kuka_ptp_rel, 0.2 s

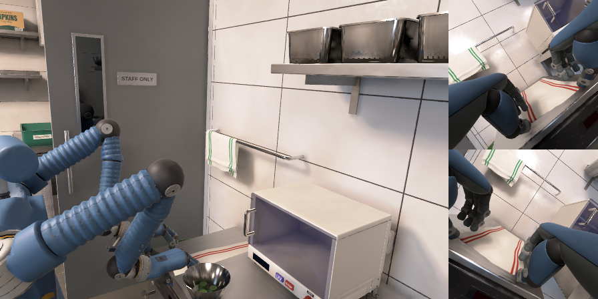R joints 122 12 25 141 16 89 -24, 592 -169 44, 52 -2 -86, 85 -3 52, 27, tips 26 47 199, 37 100 199, 7 100 199, -22 100 194. L joints 125 0 27 136 11 78 -21, 600 44 45, 50 -12 -86, -83 19 -52, 26, tips 26 -48 198, 37 -100 200, 7 -100 200, -22 -101 193. Torso joints 89. Camera 90 -1157 859, 54 81 -23, 84 -54 4

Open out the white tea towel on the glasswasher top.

R: PTP_REL {A1 4.98, A2 1.93, A3 1.42, A4 1.26, A5 4.37, A6 -7.01, A7 -2.54}
R: GRIP(24.6)
R: SET_thumb({thumb_x -0.1, thumb_y 1.7, thumb_z -0.7})
L: PTP_REL {A1 4.99, A2 1.40, A3 1.59, A4 0.91, A5 4.19, A6 -7.79, A7 -1.92}
L: GRIP(24.4)
L: SET_thumb({thumb_x -0.1, thumb_y -1.0, thumb_z 0.3})
